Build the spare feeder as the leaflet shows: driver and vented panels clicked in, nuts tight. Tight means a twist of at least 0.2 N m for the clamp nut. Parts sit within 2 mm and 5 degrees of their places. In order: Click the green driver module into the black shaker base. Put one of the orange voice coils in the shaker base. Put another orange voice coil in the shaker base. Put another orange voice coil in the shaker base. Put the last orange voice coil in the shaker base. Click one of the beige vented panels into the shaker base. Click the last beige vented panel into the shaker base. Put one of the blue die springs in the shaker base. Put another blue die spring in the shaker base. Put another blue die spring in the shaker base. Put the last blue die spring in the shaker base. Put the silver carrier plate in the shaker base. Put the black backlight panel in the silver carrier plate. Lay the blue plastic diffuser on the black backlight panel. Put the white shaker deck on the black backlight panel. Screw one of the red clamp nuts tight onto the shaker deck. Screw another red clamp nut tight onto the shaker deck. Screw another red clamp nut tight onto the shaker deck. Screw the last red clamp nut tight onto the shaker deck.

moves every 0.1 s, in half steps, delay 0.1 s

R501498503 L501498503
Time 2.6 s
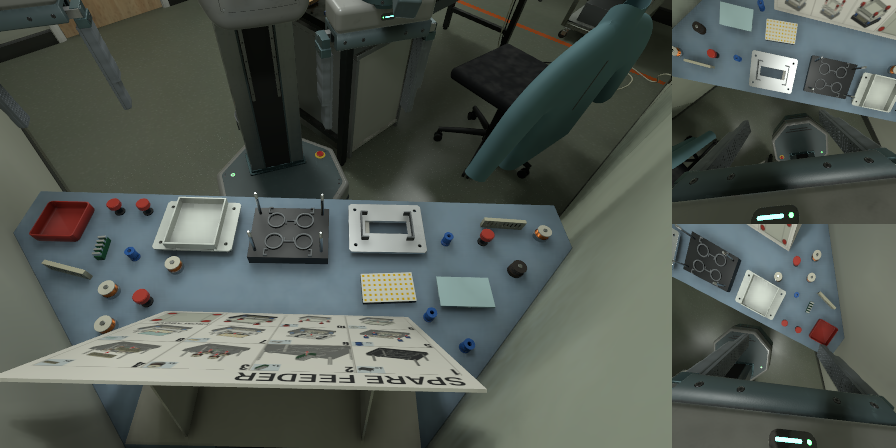C556 R405582355500600500405500467128e327528386 L514588365500600500405500468128e576532422

B502502495
B508508482
B516516465
B524522450
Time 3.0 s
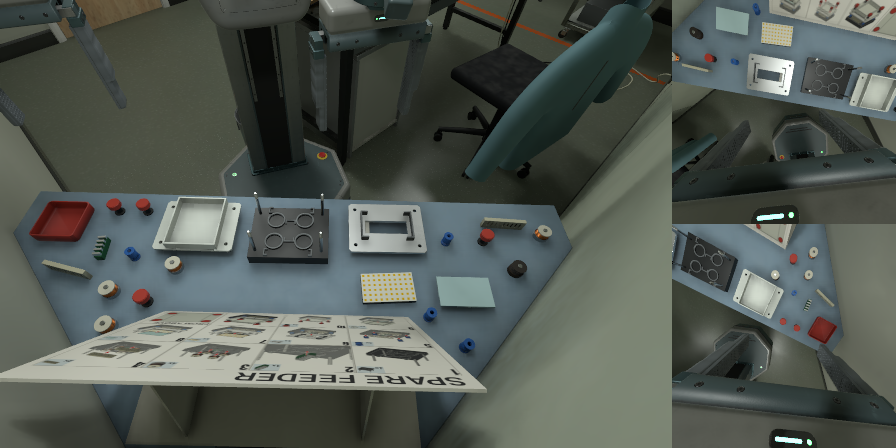C556 R402582356500600500404500471128e326528388 L511588361500600500404500471128e576532418

B529526440
B532528435
B531528436
B528525441
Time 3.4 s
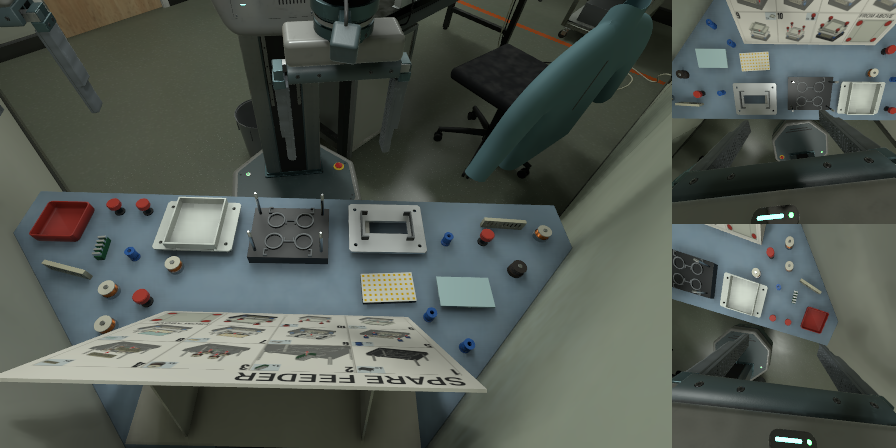C556 R392582356500600500401500489128e322528401 L500588342500600500401500489128e573532389

B522520452
B515514467
B507507484
hold
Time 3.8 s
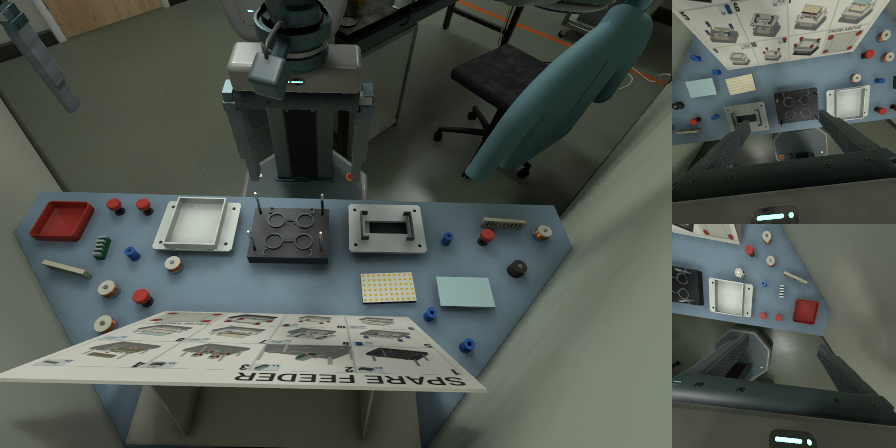C556 R384582359500600500400500501128e321528414 L490588331500600500400500502128e568531365

hold
hold
hold
hold
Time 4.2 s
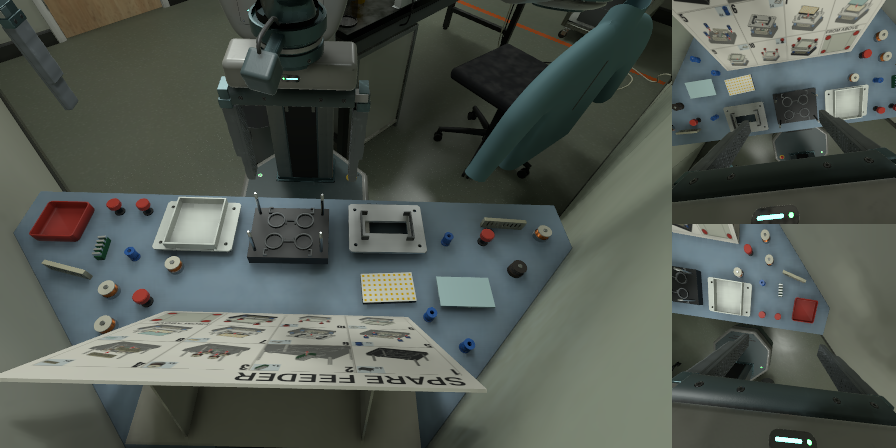C556 R383582360500600500400500502128e321528415 L489588332500600500400500502128e567531364

hold
hold
hold
R503508495500502500460 L515502503500500500460
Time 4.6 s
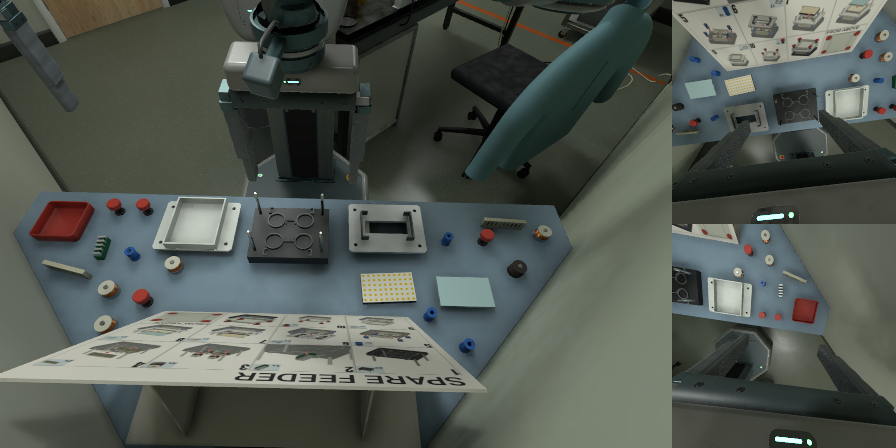C556 R384582359500600500400500501128e321528415 L489588331500600500400500502128e567532364

R507522486500506500460 L531508504500500500460
R510544471500522500460 L558516507500498500460
R513562458500544500470 L582522511500496500460
R517584446500574500500 L605528512497492501460
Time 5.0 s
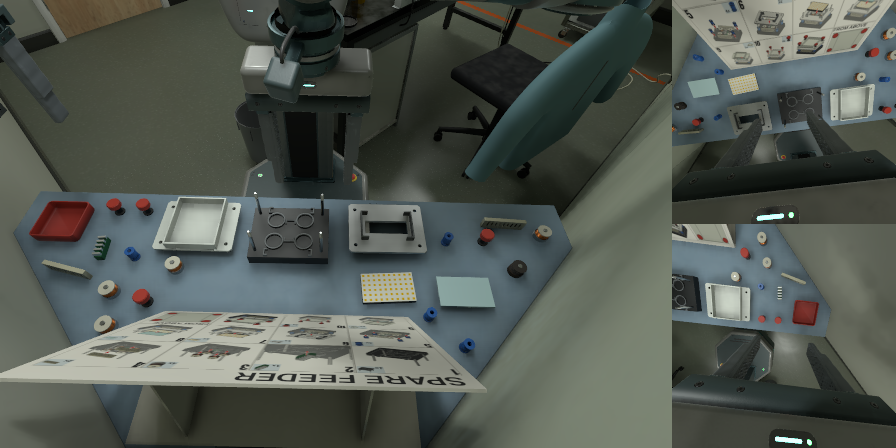C556 R384586356500600501400500508071e321529413 L495590332500600500400500501068e571533365

R519598436499600502500e528520447 L621534513497488501489
R518608430499618502500 L631536516497484501500
R519610428499624502500 L633538517497482501500
R518614430497628501500 L635538518498480499500e601524568
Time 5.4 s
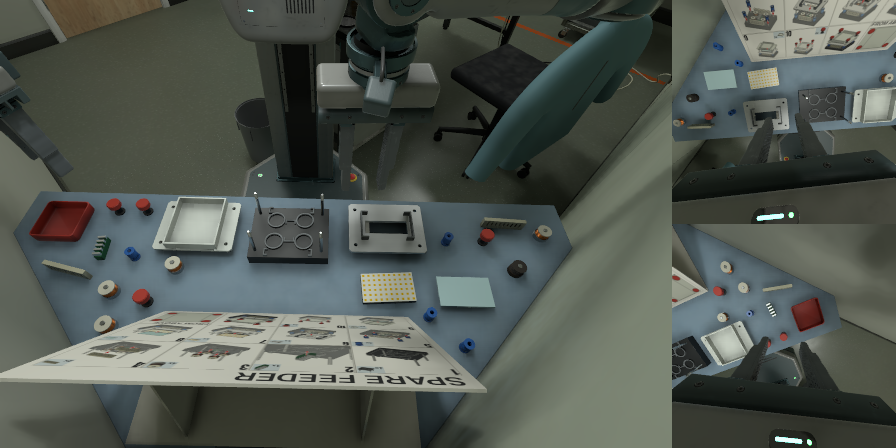C556 R387602346500600501419499559058e325533405 L514595334500600499400500494041e587537372

R518614433497624501500e536540442 L635538518498480499500
R514610442497606501500e536538447 L636538516497480498500
R511598455497582501500e534534453 L634536515496480499500
R507578471497552501500 L633538517497480498500
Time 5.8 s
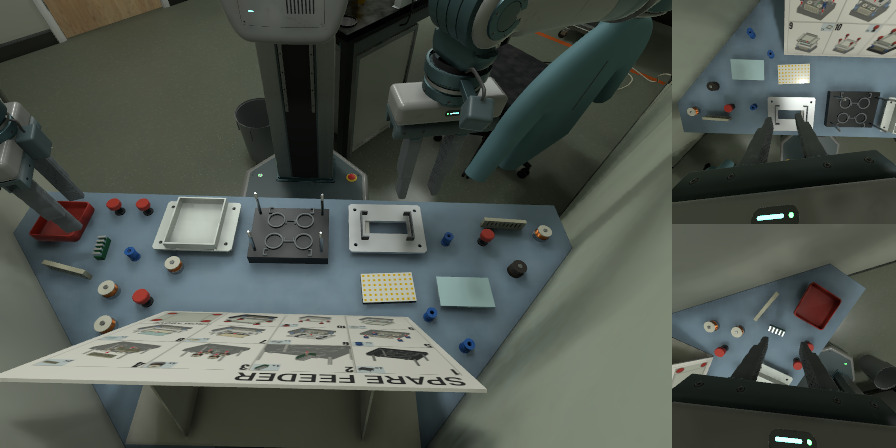C556 R390619336500600501466499594058e331539396 L533601336500600497401500485041e604541385

R504558483497528501500 L634538515497478498500
R503534492 L633538517497480498500
R501518498498504499500 L633538517497478498500
L633538517497480498500
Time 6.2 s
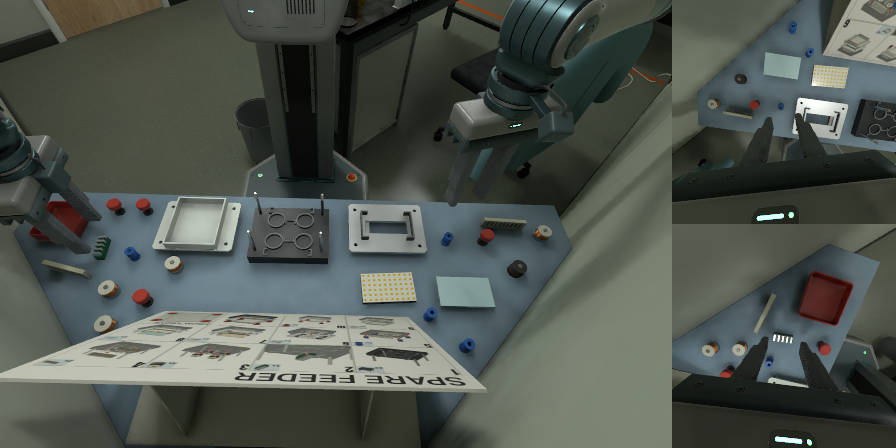C556 R391630332500600501489499599058e334543392 L557608338501600495404500472041e617546398

R499502502 L634538515497480498500
L634538515497480498500
L634538515497478498500e542516578
L631542516497480498500e537512575
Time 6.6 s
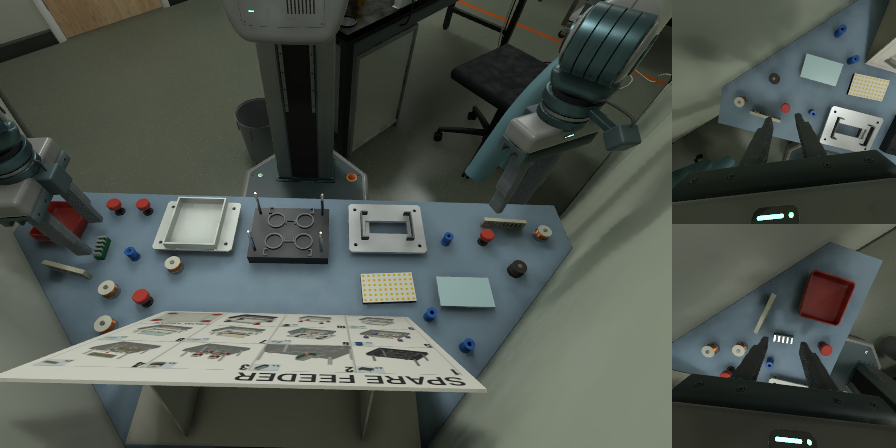C556 R391631332500600500490500599058e334543392 L579615341502600494408500461041e626551412

L627546515497484498500
L614554513497488498500
L597558509498492499500
L568554507
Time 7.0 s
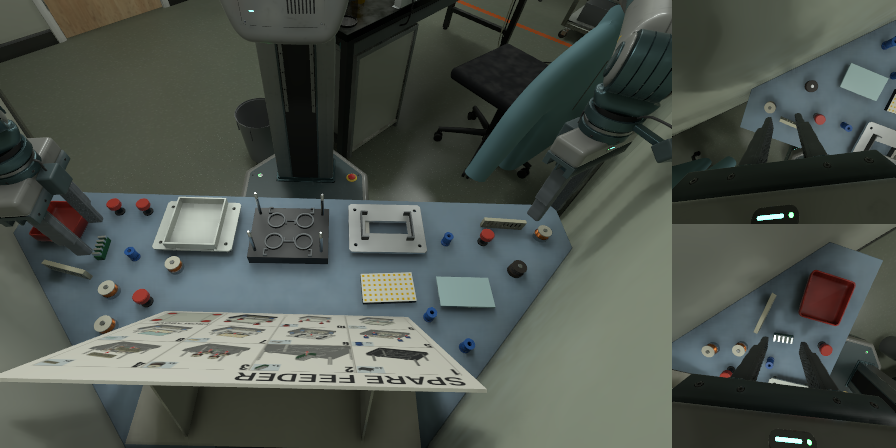C556 R391631332500600500489500599058e334543392 L599623343504600493412500453041e632553424

L539546502
L518530502
L506516502
L501506503
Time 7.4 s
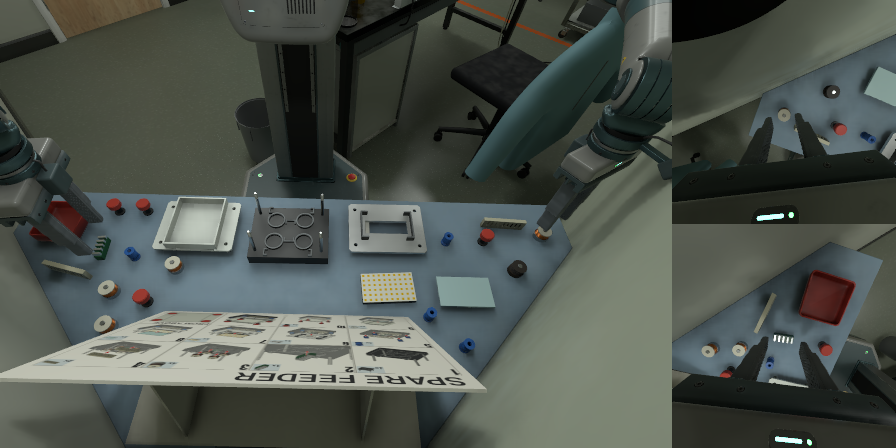C556 R391631332500600500489500599058e334543392 L606630343504600493412500452041e633555428

hold
hold
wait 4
R498496503 L496494502
hold
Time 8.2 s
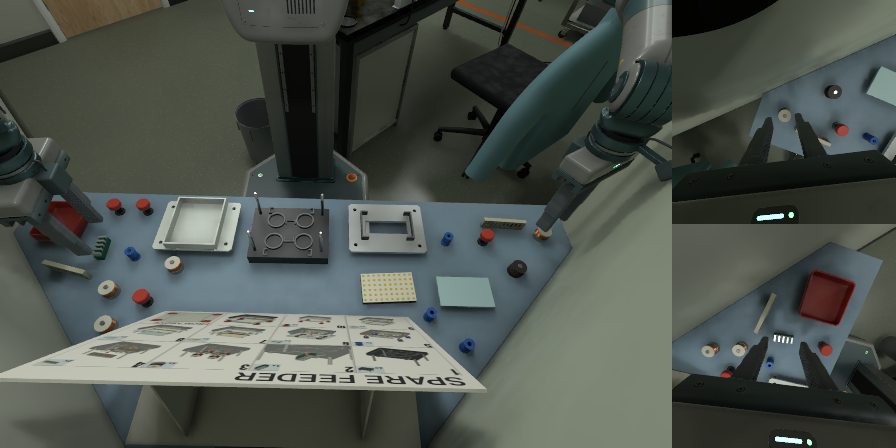C556 R391631332500600500489500599058e334543392 L606631343504600492412500452041e633556428

hold
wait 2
R499508502500502500500
R500518500
R500534500
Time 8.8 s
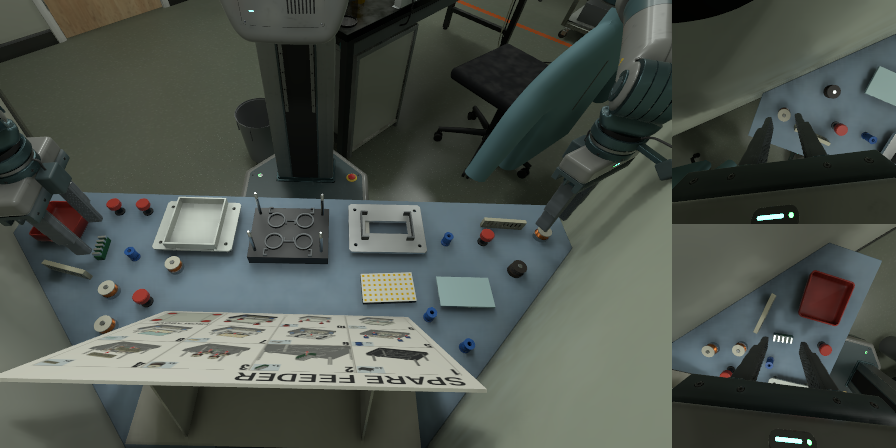C556 R391631332500600500490500599058e334543392 L606631343504600492412500452041e633556428

R500544500500502500500
R499542502
R499536502
R499524502
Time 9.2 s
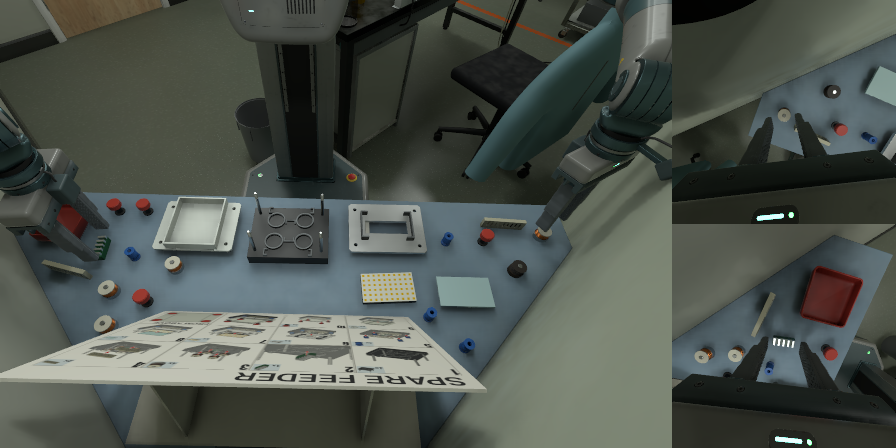C556 R391637332500600501491499600058e334547391 L606631343504600492412500452041e633556428

R499514502
hold
hold
hold
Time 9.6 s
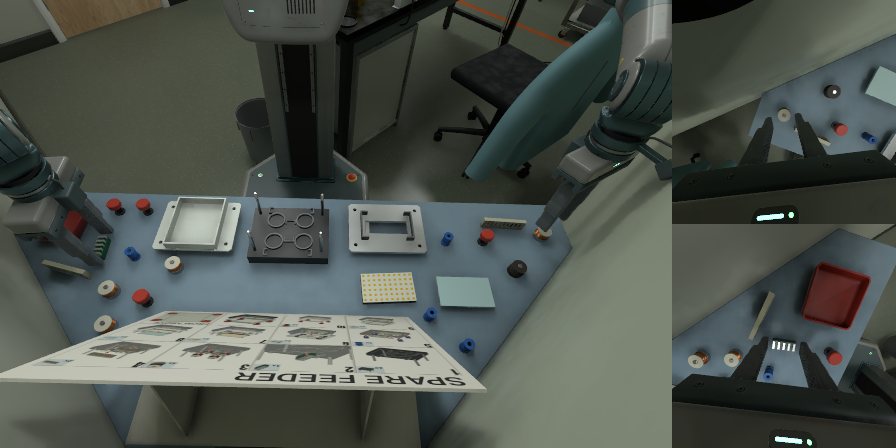C556 R391640332500600500491500600058e335548391 L606631343504600492412500452041e633556428

R498498503500500500460
R498498503500500500460
R498498503500500500460
R499498502500500500490
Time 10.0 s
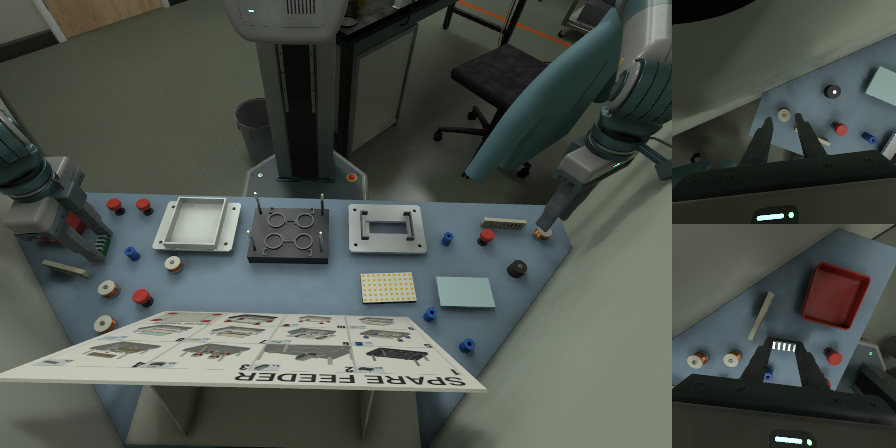C556 R391641332500600500491499600043e334548391 L606631343504600492412500452041e633556428

R499492502500500500490
R501478503500500500490
R512458503
R533438505
R563428506500502500500e528464476
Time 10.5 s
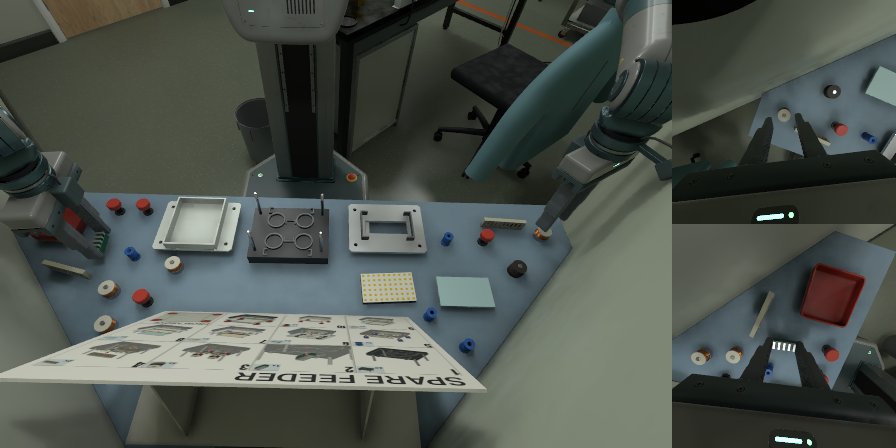C556 R391637332500600501491499600043e334547391 L606631343504600492412500452041e633556428

R594432507e545460461
R618442511500504500500e565462445
R631454513500504500500e577466438
R637462514500504500500
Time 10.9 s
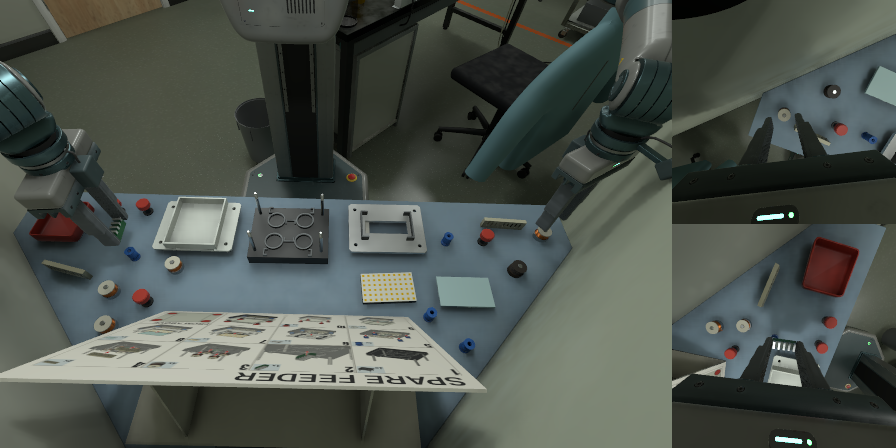C556 R407626333499600500493500600043e340541386 L606631343504600492412500452041e633555428

R639468516500504500500
R639472516498504499500
R639472516499506497500
R640472514e606480446
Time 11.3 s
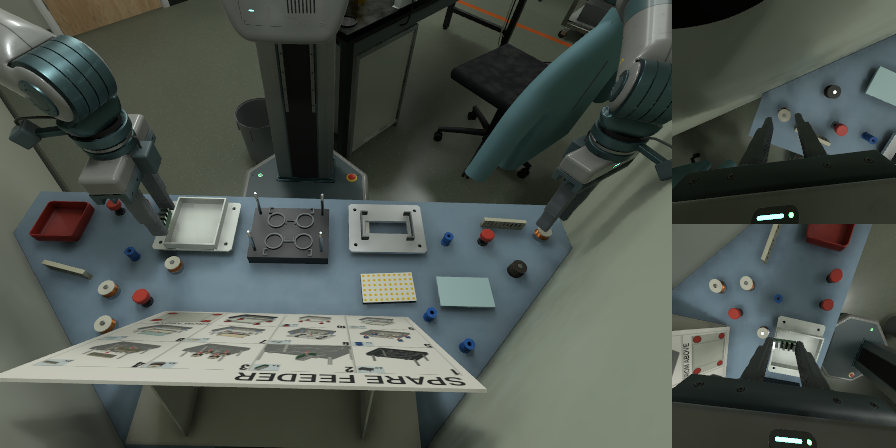C556 R429621335499600500495500600043e355537376 L606631343504600492412500452041e633555428

R640472514501506498500
R640474514
R641476515500504500500
R640488514498504499500
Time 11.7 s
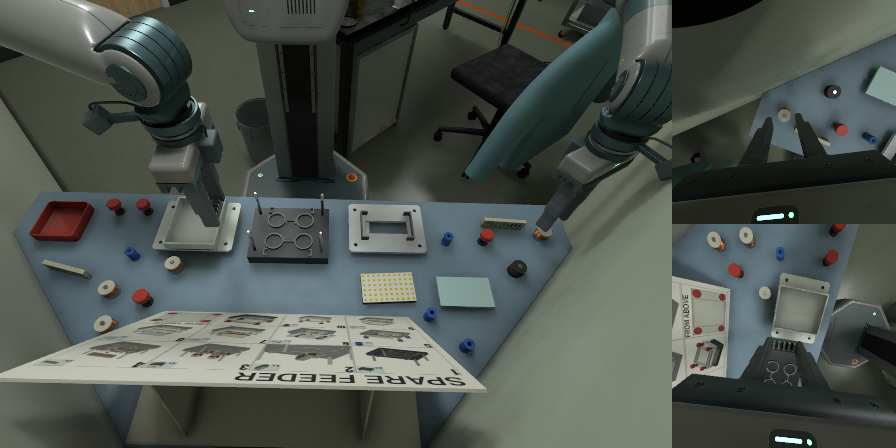C556 R452617337499600501498499600043e372533367 L606631343504600492412500452041e633556428

R637508514498504499500
R620534515498504499500e611518471
R593560512
R559572508499502497500
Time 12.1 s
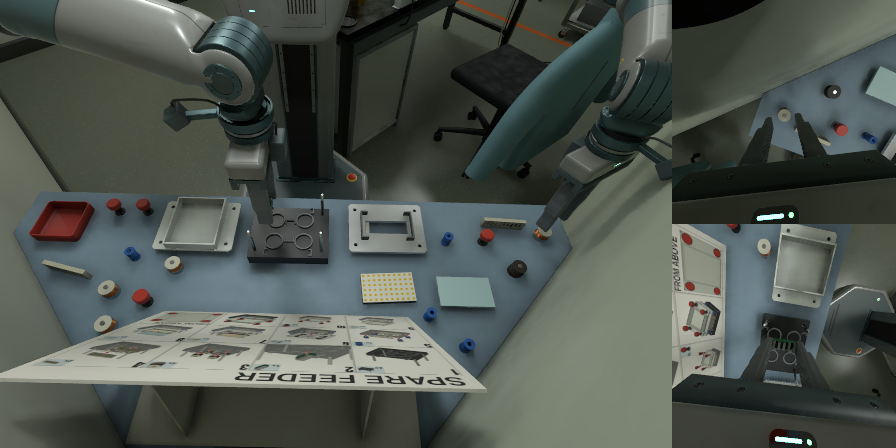C556 R474619339499600500500500600043e392533361 L606631343504600492412500452041e633556428

R530568506
R513548502
R503528502
hold
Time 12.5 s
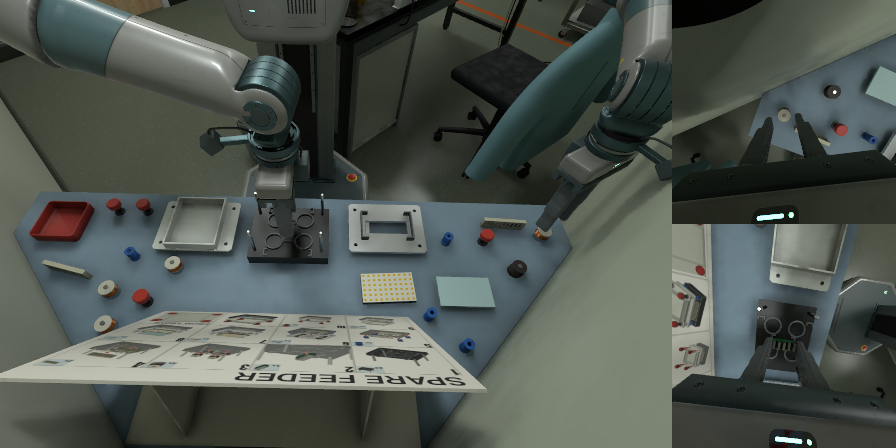C556 R480630340500600501501499600043e400540359 L606631343504600492412500452041e633555428

hold
hold
hold
R499502502
R500506500
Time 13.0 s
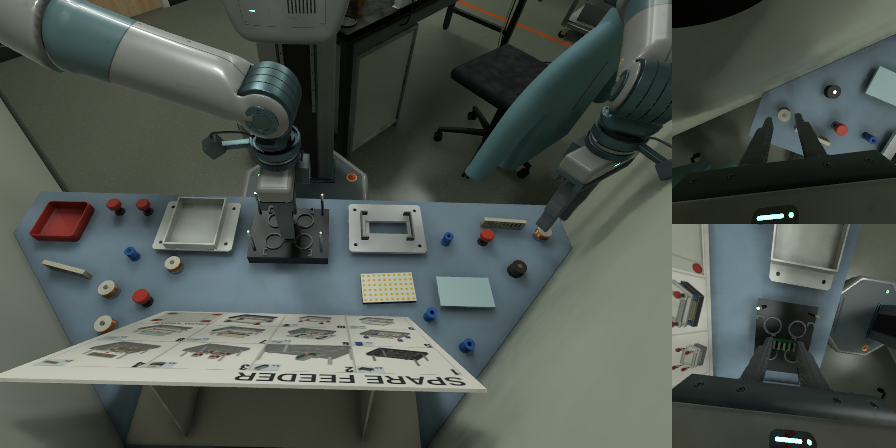C556 R480631340500600500501500600043e400541359 L606631343504600492412500452041e633555428

R501510498
R500514500
R500516500
R499516502
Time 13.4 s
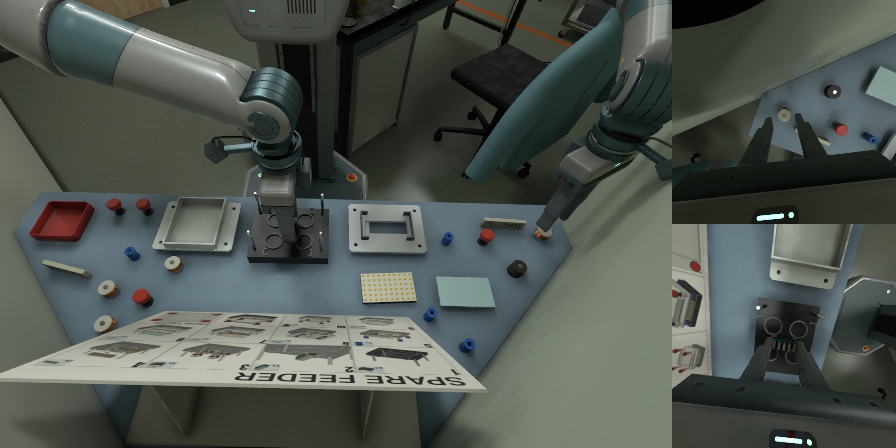C556 R480633339500600501501499600043e400542359 L606631343504600492412500452041e633555428

R499516502
R499518502
R499524502
R499530502
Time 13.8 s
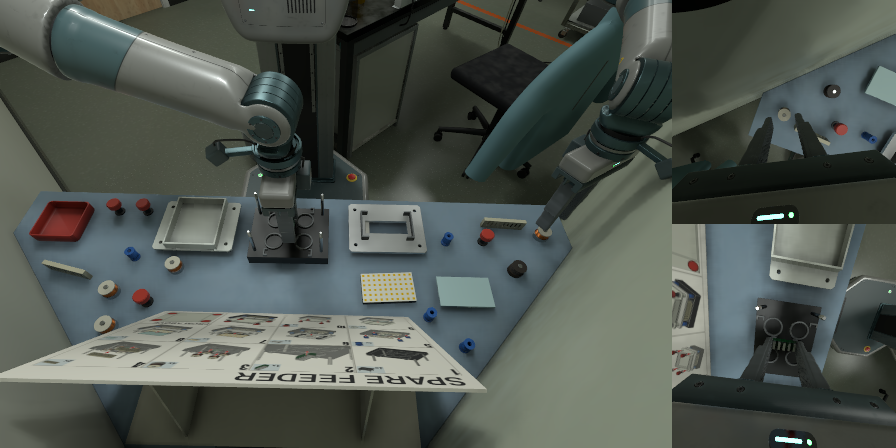C556 R480634339500600500501500600043e401543359 L606631343504600492412500452041e633555428

hold
hold
R498526503
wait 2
R498508503
